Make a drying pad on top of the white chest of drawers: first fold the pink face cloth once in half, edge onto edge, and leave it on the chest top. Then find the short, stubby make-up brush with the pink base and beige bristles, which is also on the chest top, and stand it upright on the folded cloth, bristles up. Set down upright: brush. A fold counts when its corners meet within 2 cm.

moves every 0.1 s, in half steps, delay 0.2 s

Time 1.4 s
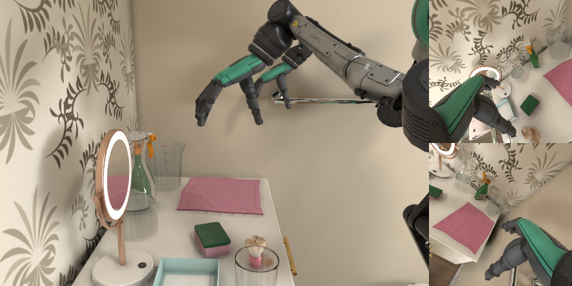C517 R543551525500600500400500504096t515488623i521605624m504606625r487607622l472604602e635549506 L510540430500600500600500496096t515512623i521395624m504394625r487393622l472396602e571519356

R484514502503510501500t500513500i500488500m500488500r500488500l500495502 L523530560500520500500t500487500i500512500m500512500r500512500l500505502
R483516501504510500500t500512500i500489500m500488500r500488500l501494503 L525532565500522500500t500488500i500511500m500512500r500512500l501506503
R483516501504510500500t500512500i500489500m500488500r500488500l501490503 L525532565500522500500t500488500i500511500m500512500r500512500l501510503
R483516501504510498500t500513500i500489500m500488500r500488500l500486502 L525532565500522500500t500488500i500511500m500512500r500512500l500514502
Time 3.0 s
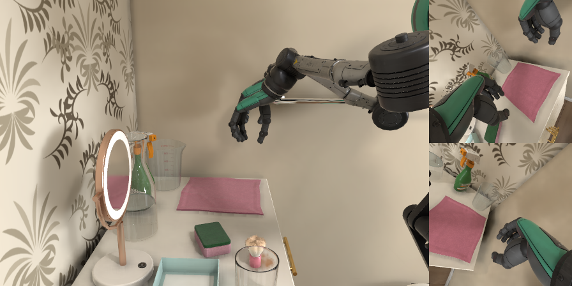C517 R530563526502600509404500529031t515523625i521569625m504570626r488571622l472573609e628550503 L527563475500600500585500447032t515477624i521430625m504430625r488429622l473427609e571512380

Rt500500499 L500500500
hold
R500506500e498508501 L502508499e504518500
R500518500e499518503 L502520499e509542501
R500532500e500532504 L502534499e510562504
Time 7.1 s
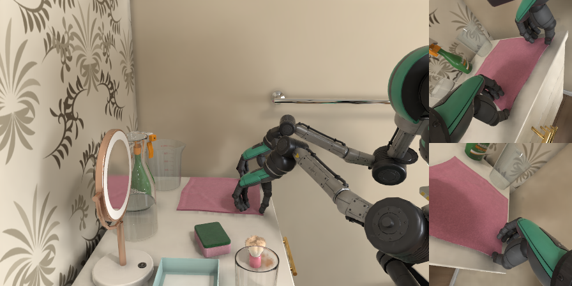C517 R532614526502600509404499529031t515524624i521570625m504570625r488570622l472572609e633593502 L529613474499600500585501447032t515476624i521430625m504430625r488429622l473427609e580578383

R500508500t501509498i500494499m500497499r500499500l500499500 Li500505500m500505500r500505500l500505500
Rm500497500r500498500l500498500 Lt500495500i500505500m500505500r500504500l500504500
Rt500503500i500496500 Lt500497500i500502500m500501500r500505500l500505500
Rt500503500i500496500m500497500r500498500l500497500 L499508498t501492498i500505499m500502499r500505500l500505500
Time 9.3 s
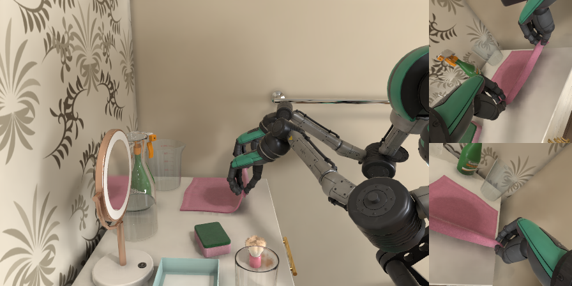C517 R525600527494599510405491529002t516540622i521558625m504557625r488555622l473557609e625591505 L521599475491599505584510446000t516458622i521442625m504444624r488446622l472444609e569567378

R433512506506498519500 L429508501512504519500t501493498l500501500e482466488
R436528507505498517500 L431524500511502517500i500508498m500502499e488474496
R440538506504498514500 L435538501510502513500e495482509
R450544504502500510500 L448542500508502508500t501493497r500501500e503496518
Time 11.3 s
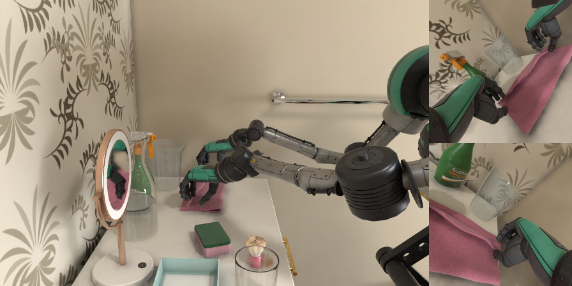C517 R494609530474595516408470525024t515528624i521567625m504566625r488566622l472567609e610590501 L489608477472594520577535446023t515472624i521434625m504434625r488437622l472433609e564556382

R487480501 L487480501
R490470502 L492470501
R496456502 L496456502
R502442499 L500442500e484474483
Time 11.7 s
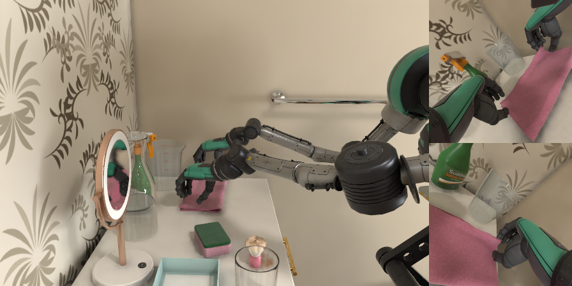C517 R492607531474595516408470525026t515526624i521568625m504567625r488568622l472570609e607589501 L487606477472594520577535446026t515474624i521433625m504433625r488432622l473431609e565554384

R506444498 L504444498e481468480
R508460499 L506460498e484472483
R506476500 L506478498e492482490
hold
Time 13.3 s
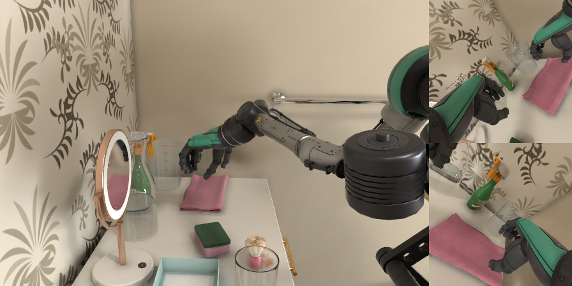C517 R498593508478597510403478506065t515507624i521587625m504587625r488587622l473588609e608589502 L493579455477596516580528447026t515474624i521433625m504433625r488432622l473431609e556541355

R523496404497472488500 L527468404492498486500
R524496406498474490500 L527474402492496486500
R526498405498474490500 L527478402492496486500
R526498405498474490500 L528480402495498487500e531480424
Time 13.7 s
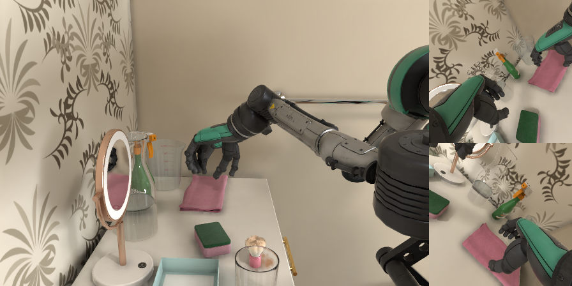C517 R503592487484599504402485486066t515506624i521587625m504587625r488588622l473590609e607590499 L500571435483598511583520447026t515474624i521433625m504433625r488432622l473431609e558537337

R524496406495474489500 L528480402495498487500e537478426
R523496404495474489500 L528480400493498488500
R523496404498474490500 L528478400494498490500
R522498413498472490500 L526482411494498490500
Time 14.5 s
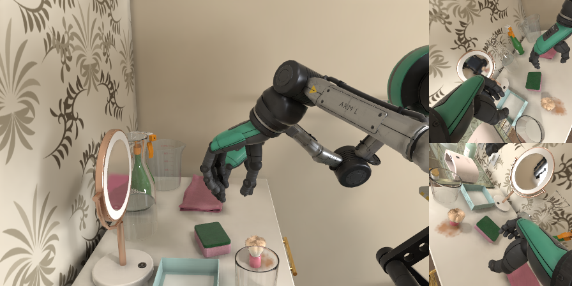C517 R514591447499600498414499448066t515506624i521587625m504587625r488588622l473590609e598589490 L512563394497600502586503450026t515474624i521433625m504433625r488432622l473431609e574531308

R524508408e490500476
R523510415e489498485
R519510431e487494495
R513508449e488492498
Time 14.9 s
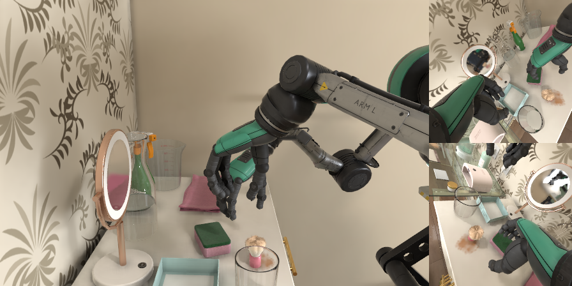C517 R518593427502600497417500444066t515506624i521587625m504587625r488588622l473590609e595590483 L513562389499600501587501451026t515474624i521433625m504433625r488432622l473431609e578531305

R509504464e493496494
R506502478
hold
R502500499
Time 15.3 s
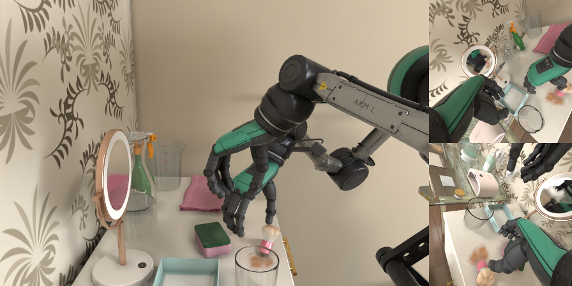C517 R521594415502600497417500444066t515506624i521587625m504587625r488588622l473590609e592588482 L513562389500600501587501451026t515474624i521433625m504433625r488432622l473431609e578531305

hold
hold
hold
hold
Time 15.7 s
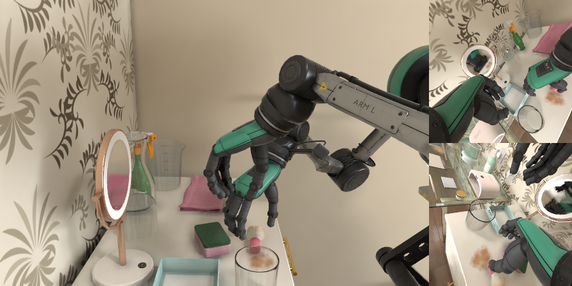C517 R522595414502600497417500444066t515506624i521587625m504587625r488588622l473590609e593589481 L513562389500600501587501451026t515474624i521433625m504433625r488432622l473431609e578531305

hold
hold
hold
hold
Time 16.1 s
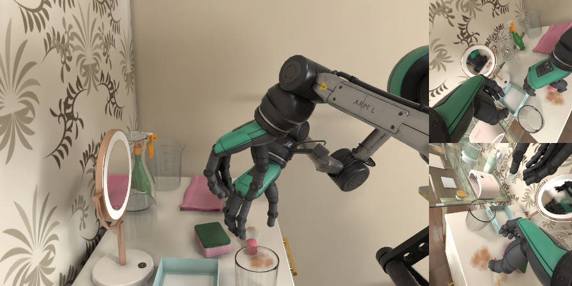C517 R522595414502600497417500444066t515506624i521587625m504587625r488588622l473590609e593589481 L513562389500600501587501451026t515474624i521433625m504433625r488432622l473431609e578531305

R499500507496508500500t500503500i500498500m500499500r500499500l500498501
R498502516490516498500t500507500i500494500m500495500r500494500l500493501
R498506522485522495500r500490500l500494500
R497508525485526495500t500505500i500495500m500495500r500495500
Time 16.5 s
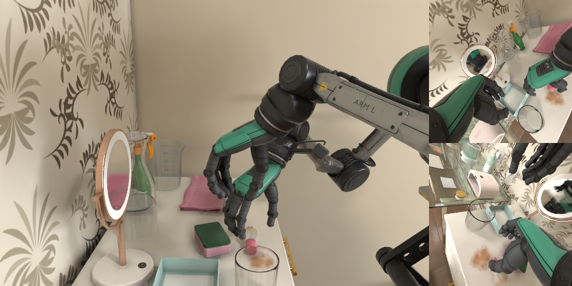C517 R522595415502600496416499446065t515507624i521587625m504587625r488588622l473590609e593589481 L513562389500600501587501451026t515474624i521433625m504433625r488432622l473431609e578531305

R498508527485528495500t500505500i500495500m500495500r500496500l500497500
R498506527484530494500t500501500i500499500m500499500l500496500
R498506527482528494500t500506500i500497500m500499500
R497506525485528495500t500500501i500499500
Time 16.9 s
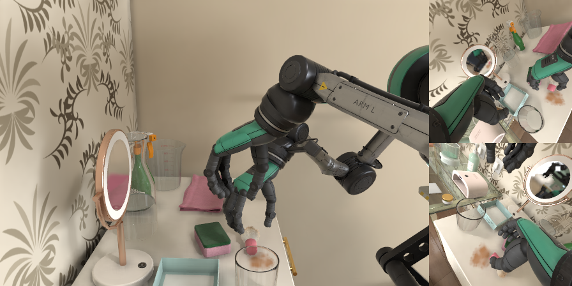C517 R521596420503599484407497463051t515514624i521580625m504581625r488580622l473583609e599592483 L513562389500600501587501451026t515474624i521433625m504433625r488432622l473431609e578531305

R498508527485528495500t500505500i500497500m500497500
R497508525485528495500t500499500i500499500m500498500
R500506520487522495500m500498500
R499504513490516498500
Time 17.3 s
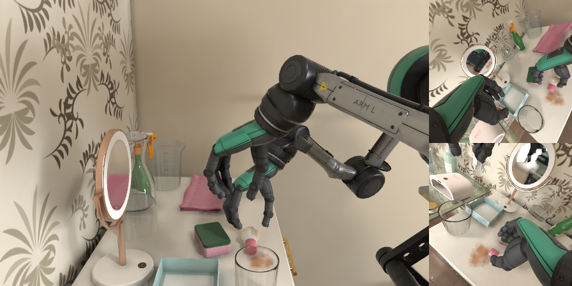C517 R521598425502596471401498484047t515517625i521577625m504579625r488578622l473579609e606595483 L513562389500600501587501451026t515474624i521433625m504433625r488432622l473431609e578531305

R499502509
R501500502499502498500
hold
R500500500
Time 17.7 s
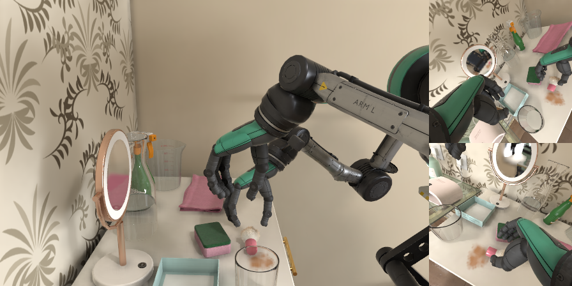C517 R520599428500593464400499496046t515516624i521577625m504577625r488578622l473579609e610597482 L513562389500600501587501451026t515474624i521433625m504433625r488432622l473431609e578531305

R500502500
R500516500
R502530499
R503540501
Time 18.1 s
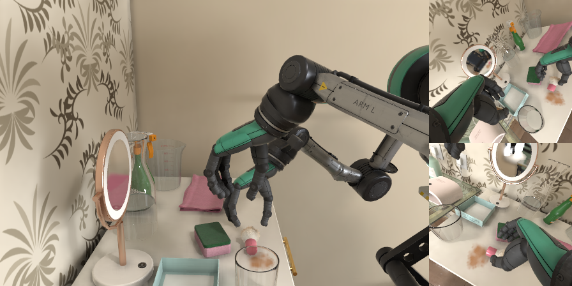C517 R520599428501593464400500496046t515516624i521577625m504577625r488578622l473579609e609596482 L513562389500600501587501451026t515474624i521433625m504433625r488432622l473431609e578531305

R503542501
R502538499
R502530499
R502522499
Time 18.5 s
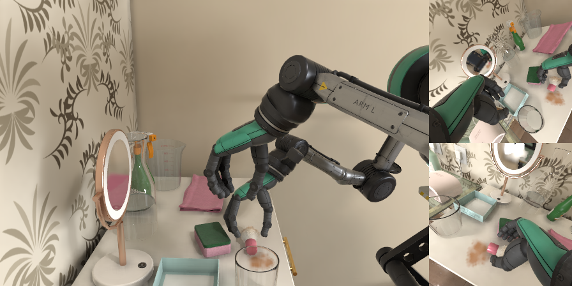C517 R521607428501593464400500496046t515516624i521577625m504577625r488578622l473579609e613598483 L513562389500600501587501451026t515474624i521433625m504433625r488432622l473431609e578531305

R500516500
hold
hold
Rm500501500
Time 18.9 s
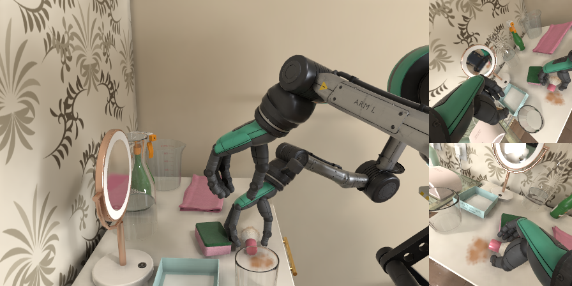C517 R521612428501593464400500496046t515516624i521577625m504577625r488578622l473579609e616598483 L513562389500600501587501451026t515474624i521433625m504433625r488432622l473431609e578531305

Rt500505500i500496500m500495500r500495500l500495500
hold
Ri500495500m500495500r500494500l500495500
Rt500504500i500496500m500495500r500494500l500495500
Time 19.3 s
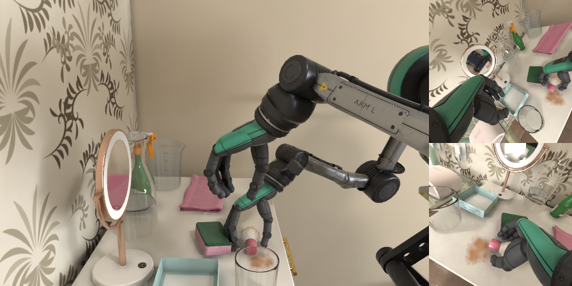C517 R521612428501593464400500496044t515517624i521576625m504576625r488577622l473578609e616598483 L513562389500600501587501451026t515474624i521433625m504433625r488432622l473431609e578531305

Rt500504500i500496500m500495500r500494500l500495500
Rt500504500i500496500m500496500r500494500l500495500
Rt500504500i500496500m500496500r500494500l500495500
Rt500504500i500496500m500496500r500494500l500495500
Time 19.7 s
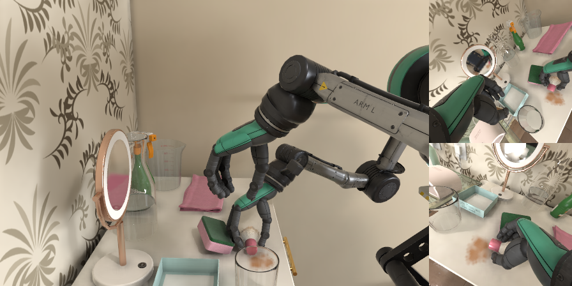C517 R521612428501593464400500496031t515523624i521570625m504568625r488569622l472571609e616598483 L513562389500600501587501451026t515474624i521433625m504433625r488432622l473431609e578531305

Rt500504500i500496500m500496500r500494500l500495500
Rt499500500i500498500m500496500r500496499l500495500
Rt500505499m500499500
Rt500513497i500495499m500498499r500497499l500497500
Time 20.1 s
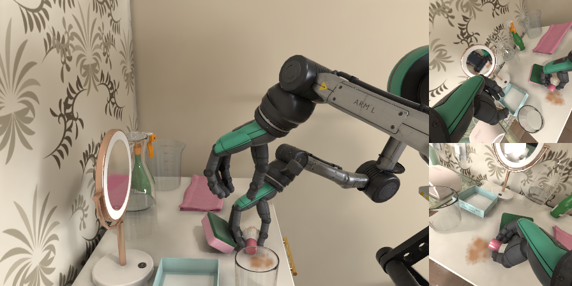C517 R521612428501593464400500496024t515525625i521566625m504563625r487563622l472565609e616598483 L513562389500600501587501451026t515474624i521433625m504433625r488432622l473431609e578531305

Rt501520495i500491498m500497499
Rt501520494i500491497
Ri500490497m500496498
Rm500495498
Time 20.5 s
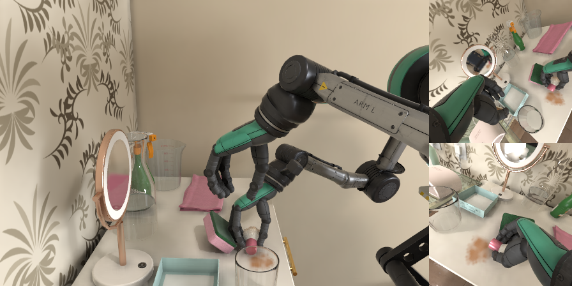C517 R521612428501593464400500496022t516526625i521565625m504562625r487561622l472561609e616598483 L513562389500600501587501451026t515474624i521433625m504433625r488432622l473431609e578531305

Rt500519495
hold
hold
hold
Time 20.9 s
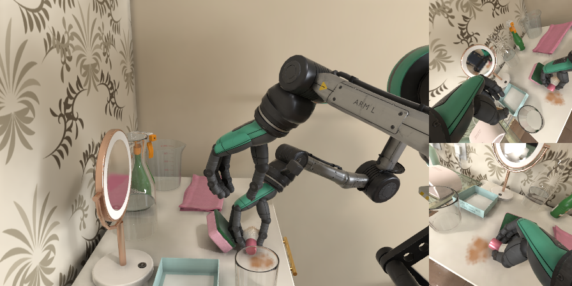C517 R521612428501593464400500496021t516527624i521565625m504562625r487561622l472561609e616598483 L513562389500600501587501451026t515474624i521433625m504433625r488432622l473431609e578531305

R503478501507500501500
R502452506513498501500
R498432520518496501500
R493428535522496500500
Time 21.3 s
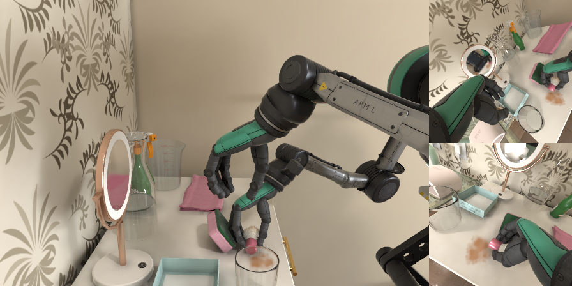C517 R521611428501594466400500496021t516527625i521565625m504562625r487561622l472561609e615598483 L513562389500600501587501451026t515474624i521433625m504433625r488432622l473431609e578531305

R488448540525496498500
R485474537528494499500
R483490537532494500500
R480494541535494501500
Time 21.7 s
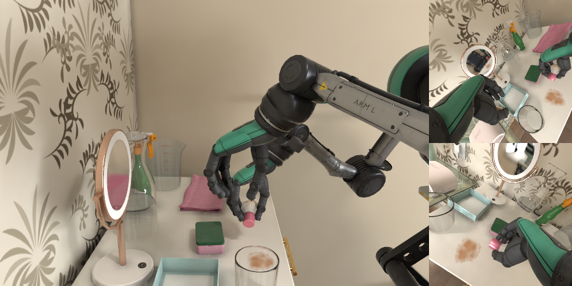C517 R520598435501598481400500494021t516527625i521565625m504562625r487561622l472561609e605594485 L513562389500600501587501451026t515474624i521433625m504433625r488432622l473431609e578531305

R477498549535494501500
R474498558535494501500
R474498563533492501500
R472496563533492501500
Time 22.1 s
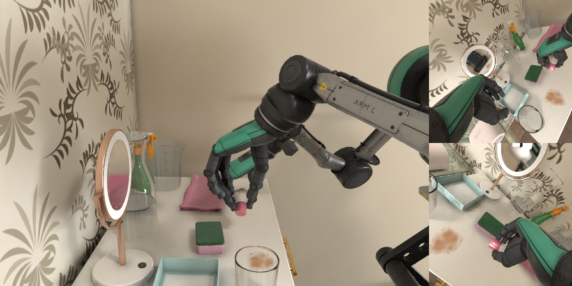C517 R515596445502600506401502490021t516527625i521565625m504562625r487561622l472561609e598589490 L513562389500600501587501451026t515474624i521433625m504433625r488432622l473431609e578531305

R471498562535494501500
R471498562535494501500
R474498563535494501500
R474498563534494503500
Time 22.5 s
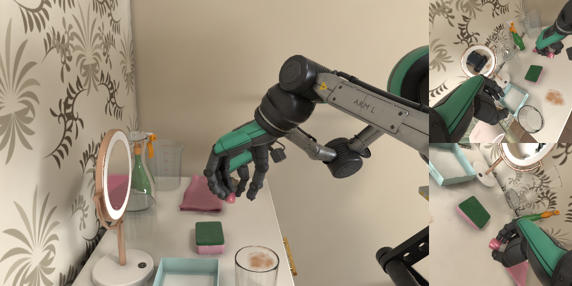C517 R509596460500595531401505485021t516527625i521565625m504562625r487561622l472561609e593584496 L513562389500600501587501451026t515474624i521433625m504433625r488432622l473431609e578531305

R472500563533492501500
R472500563535492501500
R476500557535494501500
R479500550533494501500
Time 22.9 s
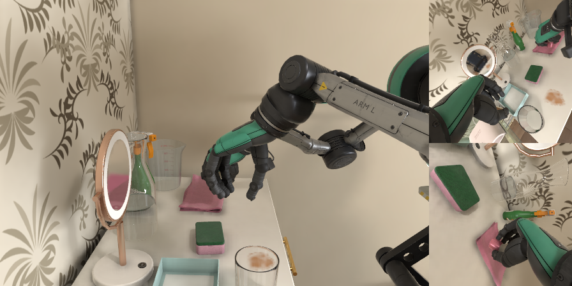C517 R503595474498584555402509482021t516527625i521565625m504562625r487561622l472561609e591579502 L513562389500600501587501451026t515474624i521433625m504433625r488432622l473431609e578531305

R482502540533494501500
R484506535533494501500
R481518549527494502500
R474530567520496502500
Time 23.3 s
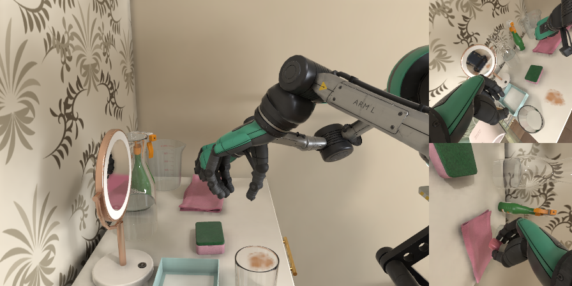C517 R498595486494567574403513481021t516527625i521565625m504562625r487561622l472561609e590576505 L513562389500600501587501451026t515474624i521433625m504433625r488432622l473431609e578531305

R476542562516496502500
R483544544515496500500
R490536528511498500500
R494526518509498501500
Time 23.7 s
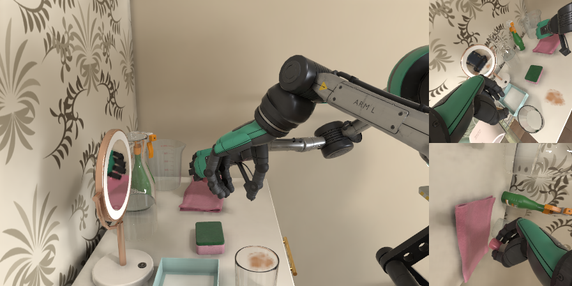C517 R493600499491553584403516480021t516527625i521565625m504562625r487561622l472561609e591575508 L513562389500600501587501451026t515474624i521433625m504433625r488432622l473431609e578531305

R497514508
R499504503
hold
hold
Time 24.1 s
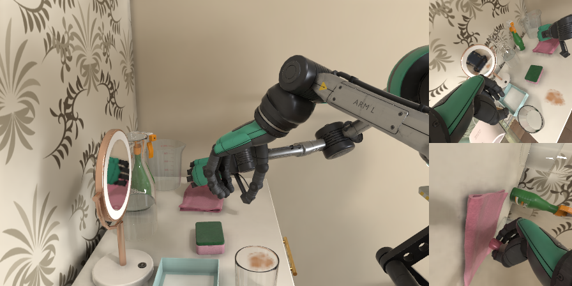C517 R491606503490547588404517480021t516527625i521565625m504562625r487561622l472561609e592575508 L513562389500600501587501451026t515474624i521433625m504433625r488432622l473431609e578531305

R502502499
R500506500
R500510500
R500510500
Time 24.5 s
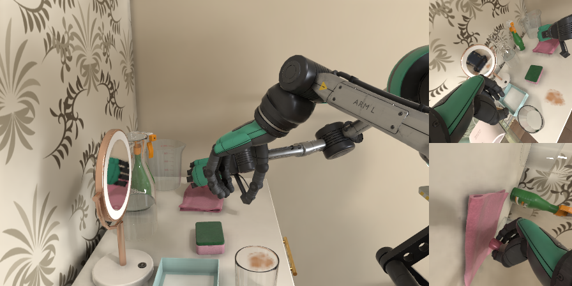C517 R491607504490547588404517480021t516527625i521565625m504562625r487561622l472561609e592575508 L513562389500600501587501451026t515474624i521433625m504433625r488432622l473431609e578531305

R502510499
R500508500
R500508500
R500506500
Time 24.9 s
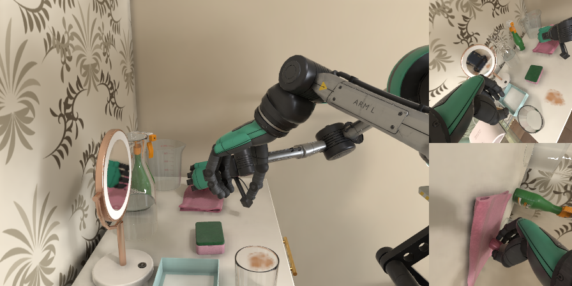C517 R491609504490547588404517480021t516527625i521565625m504562625r487561622l472561609e592576508 L513562389500600501587501451026t515474624i521433625m504433625r488432622l473431609e578531305

R502506499
R502506499e497496503
R500508500
R500498500
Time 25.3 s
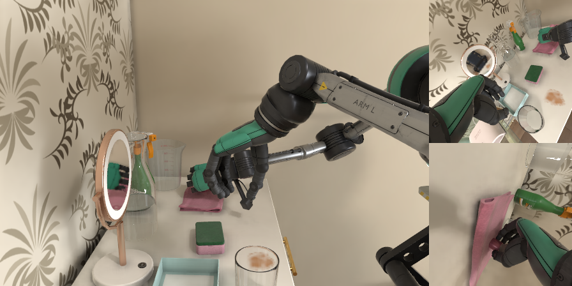C517 R491611503490547588404517480021t516527625i521565625m504562625r487561622l472561609e593576507 L513562389500600501587501451026t515474624i521433625m504433625r488432622l473431609e578531305

hold
hold
hold
hold
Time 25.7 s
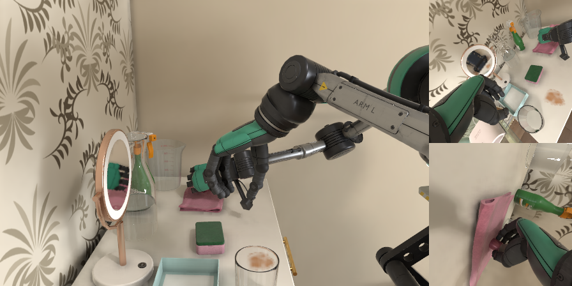C517 R491610503490547588404517480021t516527625i521565625m504562625r487561622l472561609e592576508 L513562389500600501587501451026t515474624i521433625m504433625r488432622l473431609e578531305

hold
Rt501517496i499491498m500496499
R501500502t500507498i500496499m500498499r500499500
Rt500499500i500501500m500501500r500501500l500501500
Rt500499500
Rt500499500i500502500m500502500r500502500l500502500
R500500500t500498500i500502500m500503500r500503500l500503500
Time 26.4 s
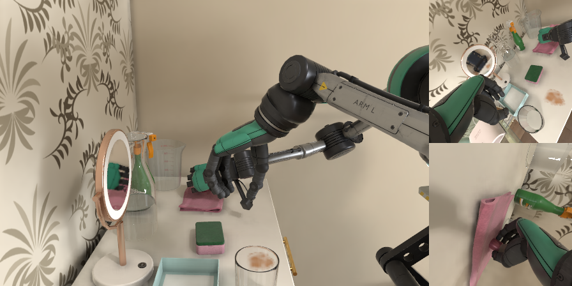C517 R491610503490547588404517480023t516526625i521566626m504563625r487562622l472561609e592576508 L513562389500600501587501451026t515474624i521433625m504433625r488432622l473431609e578531305

Rt500497500i500504500m500504500r500504500l500504500
Rt500498500i500502500m500504500r500504500l500505500
Rt500500499m500503500r500505500l500508500
Rt500501500
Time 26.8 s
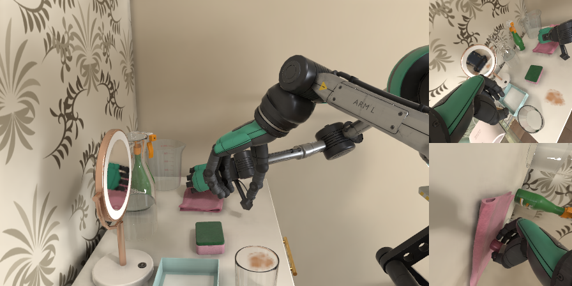C517 R491611504490547588404517480029t516523625i521568626m504566625r487565622l472564609e592576508 L513562389500600501587501451026t515474624i521433625m504433625r488432622l473431609e578531305

Ri500501500m500502500r500503499l501505500
R500496500t499498500i500502500m500503500r500503499l501503500
R500492500t499499500i500501500m500502500r500501500l500501500
R500492500t499494500i500506500m501506500r500506500l500506500
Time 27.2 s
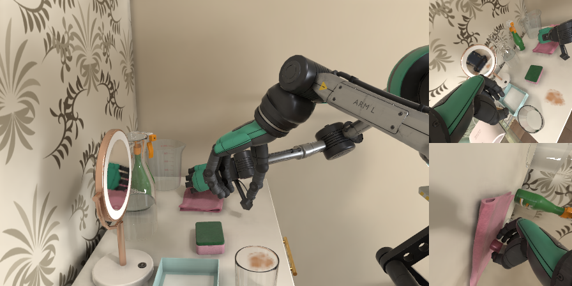C517 R491611503490547588404517480031t516523625i521570626m503569625r487570622l472572609e592576508 L513562389500600501587501451026t515474624i521433625m504433625r488432622l473431609e578531305

Rt500489500i500511500m501511500r500511500l500510500
Rl500510500
Ri500506500m500506500
hold
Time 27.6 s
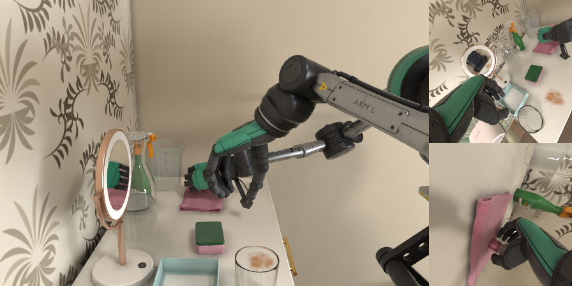C517 R491609503490547588404517480044t515518625i521576626m504576625r487577622l472579610e592576508 L513562389500600501587501451026t515474624i521433625m504433625r488432622l473431609e578531305

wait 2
R502498499
R503490486
R504480468
R509466444
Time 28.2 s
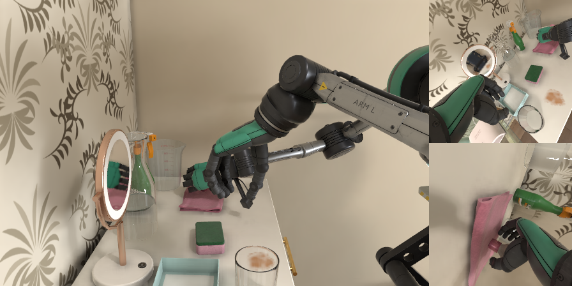C517 R491609503490547588404517480055t515511625i521582626m504582625r487582621l472584609e592576508 L513562389500600501587501451026t515474624i521433625m504433625r488432622l473431609e578531305

R517452430
R531438439
R547430463
R560426482
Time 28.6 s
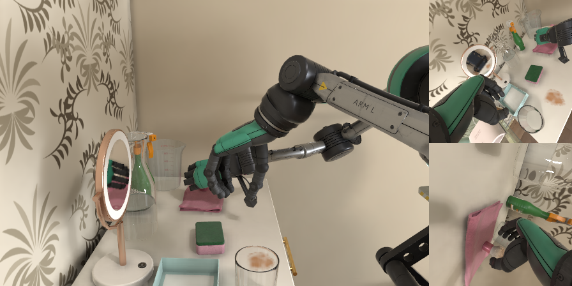C517 R493603493490547587404517480056t515511625i521582626m504582625r487582621l472584609e590576505 L513562389500600501587501451026t515474624i521433625m504433625r488432622l473431609e578531305

R563426491
R553436497
R540454498
R523474499
